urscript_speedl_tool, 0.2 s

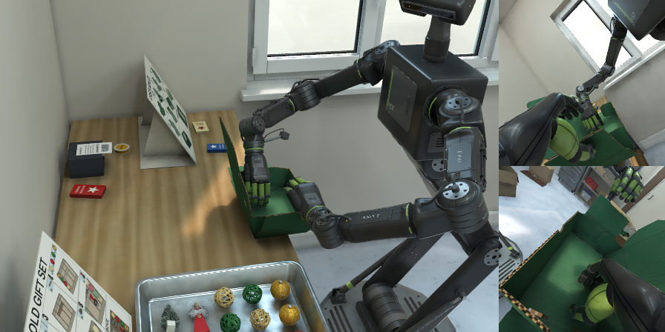R 59 973 1467, 0 100 0, 18 0 -98, 42, tips 15 18 124, 21 76 125, 4 75 125, -13 76 122, -28 78 110. L 161 842 1245, -18 71 68, 19 71 -68, 61, tips 15 -9 124, 21 -85 126, 4 -85 125, -13 -86 122, -27 -88 109. Base. Camera 1791, 1 51 86, 100 -2 0

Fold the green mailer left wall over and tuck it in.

speedl(in_tool([0.000, 0.000, 0.000, 0.00, 0.00, 0.00]), a=5) # right
rq_move(146) # right
set_thumb([-0.001, 0.000, -0.007]) # right
set_index([0.000, 0.000, 0.000]) # right
set_middle([0.000, 0.000, 0.000]) # right
set_ring([0.000, 0.000, 0.000]) # right
set_little([0.000, 0.000, 0.000]) # right
speedl(in_tool([-0.015, -0.072, 0.022, 0.00, 0.02, 0.02]), a=5) # left
rq_move(96) # left
set_thumb([0.000, 0.000, 0.000]) # left
set_index([0.000, 0.000, 0.000]) # left
set_middle([0.000, 0.000, 0.000]) # left
set_ring([0.000, 0.000, 0.000]) # left
set_little([0.000, 0.000, 0.000]) # left
set_base([0.000, 0.000, 0.00])
